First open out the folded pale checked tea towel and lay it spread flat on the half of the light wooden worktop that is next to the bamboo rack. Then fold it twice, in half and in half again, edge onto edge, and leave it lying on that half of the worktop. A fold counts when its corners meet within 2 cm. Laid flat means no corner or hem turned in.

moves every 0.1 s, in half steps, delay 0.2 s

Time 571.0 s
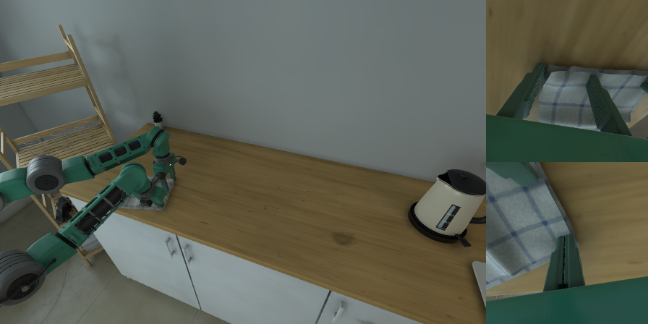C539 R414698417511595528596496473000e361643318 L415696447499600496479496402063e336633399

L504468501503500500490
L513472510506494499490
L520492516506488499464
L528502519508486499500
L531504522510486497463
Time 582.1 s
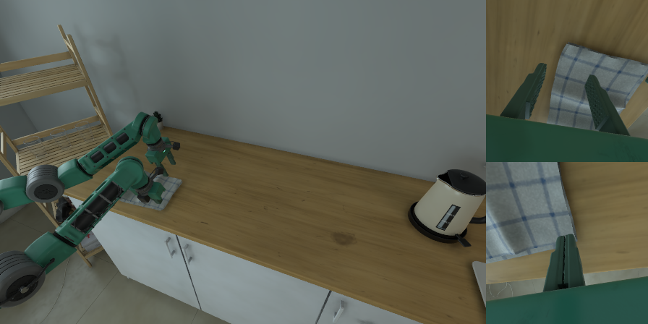C539 R414688416511595528596497473001e361643317 L415675452514598511474515405062e329644396

R503456480499500502539 L410472524501488498500
R504464478 L405478527501490498500
R504470478497500500526 L398486530501490498500
R503476474497500500500 L393490530502490501500
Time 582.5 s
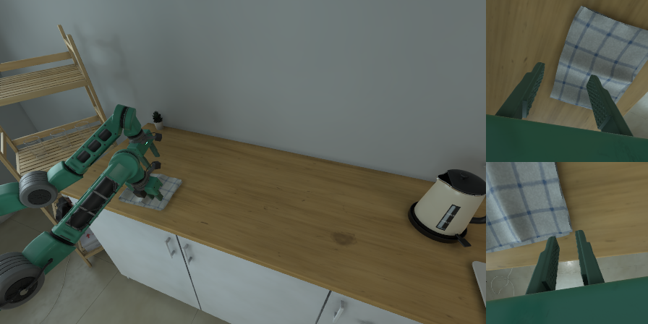C539 R415678412511596528596497473035e362643315 L397668457516598514482517403065e319649396

R503478470497500500512 L393490530502490501503
R505476471496500502500 L394488531502488501500
R507474472496500502505 L394490531502488501504
R507474472e502500497 L394490531503490500500e445494485
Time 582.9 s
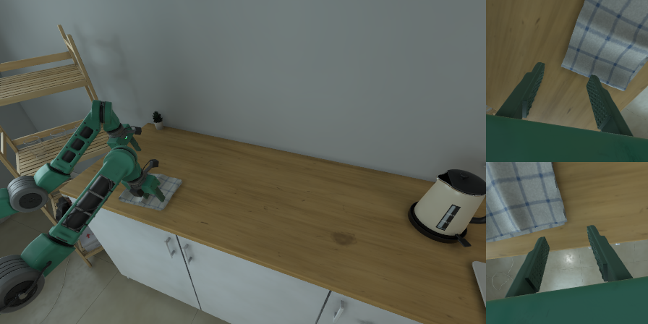C539 R416674407511596526596497473060e362644314 L377666462516597516488518402065e310653395

R504478472497500500504 L395490530503490500504
R503482474 L407492524502490501500
R503486480 L427494522502492501500
R504486485 L448494518502494501500
